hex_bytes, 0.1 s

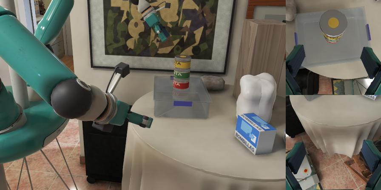R -22 313 625, 43 51 74, 84 7 -54, 96. L 117 242 1300, 61 78 -13, -21 0 -98, 96. Camera 573, 1 38 93, 100 -2 0

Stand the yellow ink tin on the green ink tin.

8008008008008008000007E380779D800800800003
